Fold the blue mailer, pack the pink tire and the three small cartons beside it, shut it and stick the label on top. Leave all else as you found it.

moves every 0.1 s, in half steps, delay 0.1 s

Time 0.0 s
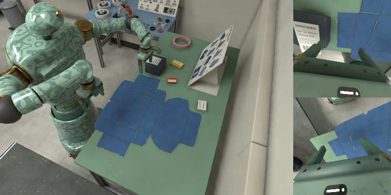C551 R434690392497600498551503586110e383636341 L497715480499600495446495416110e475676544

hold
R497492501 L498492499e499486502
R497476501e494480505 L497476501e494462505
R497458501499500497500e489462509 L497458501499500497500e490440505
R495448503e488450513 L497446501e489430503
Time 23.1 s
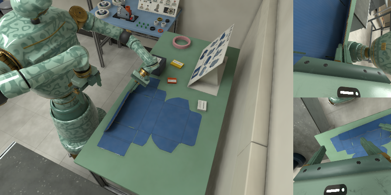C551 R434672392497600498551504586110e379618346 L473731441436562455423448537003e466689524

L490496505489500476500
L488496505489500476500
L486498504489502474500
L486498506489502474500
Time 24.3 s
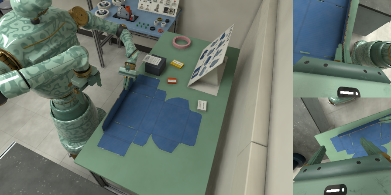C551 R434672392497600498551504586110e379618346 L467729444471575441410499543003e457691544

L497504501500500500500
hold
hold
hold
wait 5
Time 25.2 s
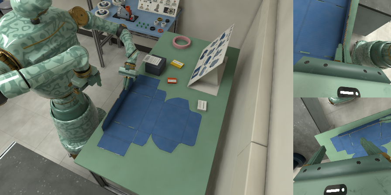C551 R434672392497600498551504586110e379618346 L467729444471575441410499543003e457691544

hold
hold
hold
hold
hold
hold
L500500500500500500500
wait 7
L500500500500500500540
L500500500500500500540
L500500500500500500540
L498498499500500500514
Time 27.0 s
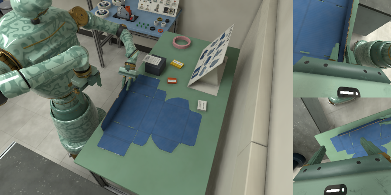C551 R434672392497600498551504586110e379618346 L467730444471575441410499543036e457691544

hold
hold
L500498500
hold
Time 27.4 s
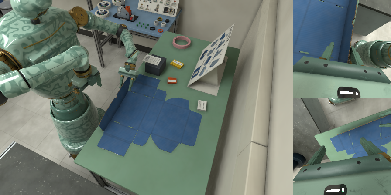C551 R434672392497600498551504586110e379618346 L467729444471575441410499543050e457691544

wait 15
L497498503 B501500500
L492498504 B503500500
L490500505 B505500500
L487500508 B507500500
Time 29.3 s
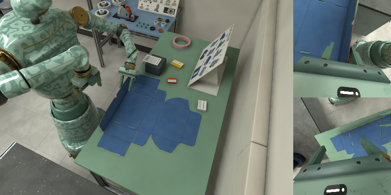C551 R435672392497600498551504586110e380618345 L467729444471575441410499543050e457691544

L484500512 B509500500
L479500512 B511500500
L477500514 B513500500
L474500515 B514500500
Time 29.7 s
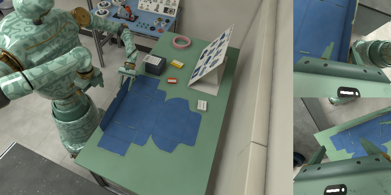C551 R438672390497600498551504586110e383618343 L467729444471575441410499543050e459690545

L472500514 B515500500
L470498516 B516500500
L471498518 B516500500
L471498518 B516500499
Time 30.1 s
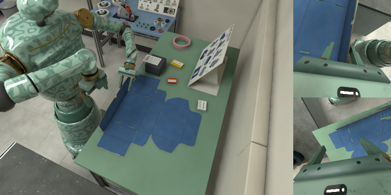C551 R443672387497600498551504586110e388618340 L467729444471575441410499543050e463689546

L469500518 B516500499
L472500514 B516500500
L474500515 B515500500
L476500516 B513500500
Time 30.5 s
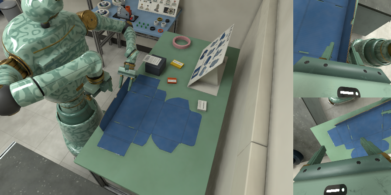C551 R449672384497600498551504586110e394618337 L467729444471575441410499543050e467687547

L477500514 B512500500
L480498510 B510500500
L485498508 B508500500
L489498507 B506500500
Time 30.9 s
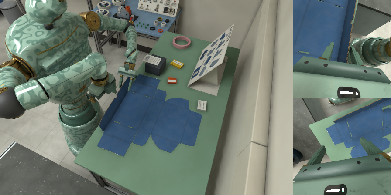C551 R453672381497600498551504586110e398618334 L467729444471575441410499543050e469685547

L492498504 B504500500
L495500503
hold
hold
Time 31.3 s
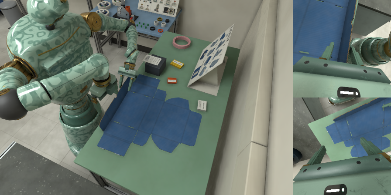C551 R455672380497600498551504586110e400618333 L467729444471575441410499543050e470685547

hold
hold
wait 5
L500506494500500500476
L502512486
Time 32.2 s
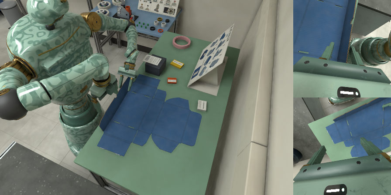C551 R455672380497600498551504586110e400618333 L466729444471575441410499543050e470685547

hold
L501502496
L500500500
hold
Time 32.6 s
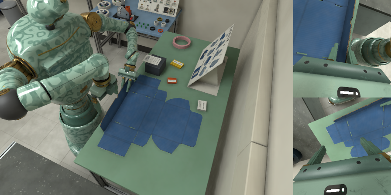C551 R455672380497600498551504586110e400618333 L467731442471575441410499543026e470687545

hold
hold
L500498500500500500474
hold
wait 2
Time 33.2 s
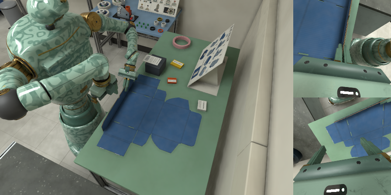C551 R455672380497600498551504586110e400618333 L467731442471575441410499543003e470687545

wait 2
R497502495503506503460
R495504490507512504500
R492508485510520507500 L498498499498502499500
R490512480512526510500 L499498497
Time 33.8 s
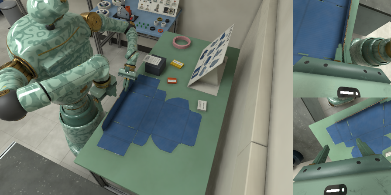C551 R455673379495600500555503584071e399619332 L467731442471575441410499543003e470687545

R490512480515530511500 L497498497498504499500
R490510478515530511500 L497496495496504499500
R490510478515530511500 L497496495496506501500
R490510478513530512500 L497496495496506501500
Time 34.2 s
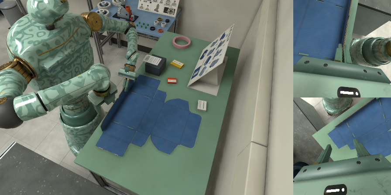C551 R453675375488599512571499571070e396624329 L467731442470575441411501545003e471687545

R491512476513530512500 L495494494496506501500
R493512477512528514500 L495494494494506500500
R492512479514528515500 L495494494494506500500
R493510481514528515500 L495494494494506500500
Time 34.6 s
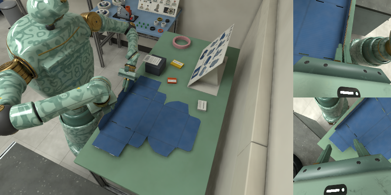C551 R452677369483595525584501554070e393628326 L466730440468573440413502549003e471688544

R494508479512528514500 L498494493494506498500
R495508477512528514500 L498494493494506500500
R494510479512528516500 L498494493494508500500
R492510479512528516500 L500494494496508501500
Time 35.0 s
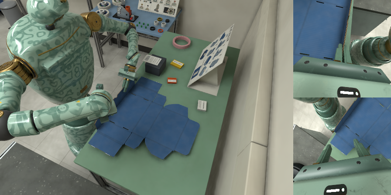C551 R452679364480590538593506535070e391632323 L466729439465571439415505553003e471688544

R494512479514528517500 L500496494496506501500
R494512479514528517500 L498494493494506500500
R495512482511528518500 L498494493494506500500
R497512482511526518500 L500494494494506500500
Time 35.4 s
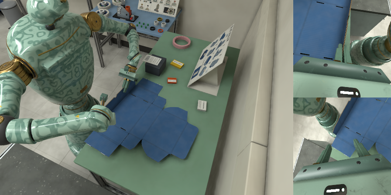C551 R451682359478583551597516516070e389636322 L466728437462569438418506557003e471689542

R497512482511526518500 L500496494494508500500
R497510482511526518500 L500496494493508502500
R497510482513526519500 L500494494493506502500
R499510483513526519500 L501494496494506500500
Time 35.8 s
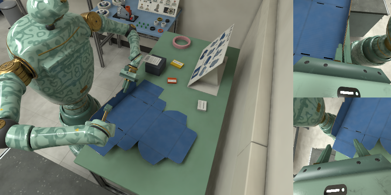C551 R451685355478576562596528499070e388640321 L466727436459567438422509561003e472690541

R498512485512526521500 L503494499494506500500
R498514485510526520500 L504494499494506500500
R498516487510526520500 L504496499496506501500
R498514487512526521500 L506496500495506503500
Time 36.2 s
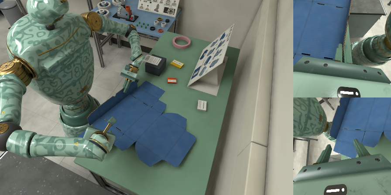C551 R451688351480566572589543485070e387644321 L467726435456565437424511564003e472690541

R498516485512524521500 L504496499493506502500
R500514485512524521500 L504496499494508500500
R500514487512524521500 L504496501494508500500
R500514487512524521500 L506494500493506502500
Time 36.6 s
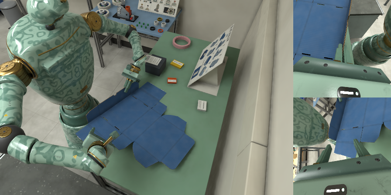C551 R451691347485557581577558474070e387648320 L468726435453563438428513568003e472690540

R500516487512524523500 L506494500495506503500
R502516488512524523500 L506494500495506503500
R504516487512524523500 L506494500493506502500
R504516489512524523500 L507496498494506500500
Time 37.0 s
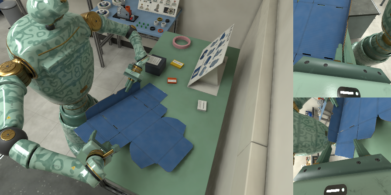C551 R452695343492547588561572467070e387653320 L470725435449560438431515571003e473691539

R501516490514522523500 L505496497496506501500
R501518490514522523500 L504494499496506501500
R502518488514522523500 L506494500496508501500
R502520488512522523500 L507494498494508500500
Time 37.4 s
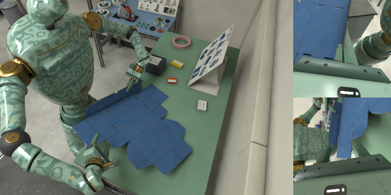C551 R452700340500538593542584466070e387657321 L471724435447558439434517573003e473691538

R500520487512522523500 L508496496494506500500
R499518489514522523500 L508498496496506501500
R499520489514522523500 L507500498496508501500
R499522489514522523500 L507500498496506501500
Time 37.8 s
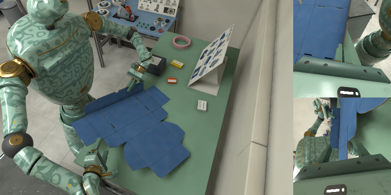C551 R452705337509529595521593469070e387662321 L473724434444556440438520576003e474692536

R499522489514522523500e494514500 L505498497494506500500
R497520489514522523500e492514500 L505496497496506499500
R497520489514522523500e487516500 L503498497496506499500
R493522489516522522500 L503498497
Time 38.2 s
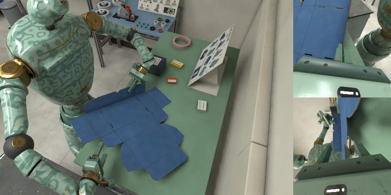C551 R452710334520522595500597477070e385666322 L474724433441555441443522579003e475692534

R491524489516522522500 L503498499497502501500
R493520489514520521500 L502498501497502501500
R497516491511516518500 L502500501496502501500
R498512493508512513500
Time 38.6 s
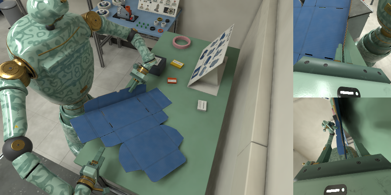C551 R450715332531516594482598490070e382670322 L475723433440555442444524580003e476693533

R499506497504508508500
hold
L497498501499502502500
hold
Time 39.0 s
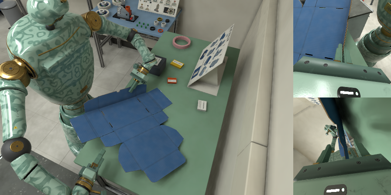C551 R449717331536514592475597495070e380671322 L475724433440555441445525580003e476693533

L500498500
R499498502500500500470
R505498512
R511500524499498497500
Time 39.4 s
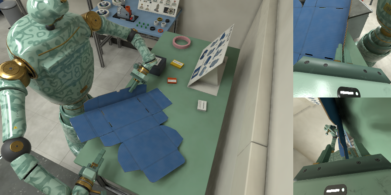C551 R449717331536514592475597495064e380671322 L475723433439555442445524580003e476693533

R518502543
R522506557499500497500
R522504563
R519502558496500499500
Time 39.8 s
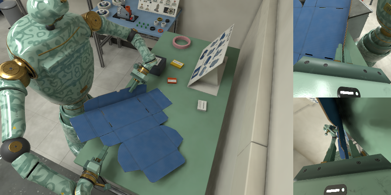C551 R453718339536514592476597494040e379671321 L476724433439555442445524580003e476693533

R517500547
R513502533499500497500
R507502517
hold
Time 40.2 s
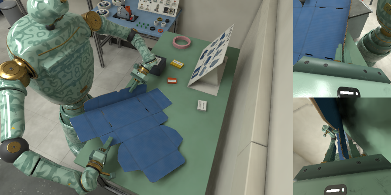C551 R457718349535515592477597492040e379671321 L476723433439555442445524580003e476693533

hold
hold
R497498501500500500460
hold
hold
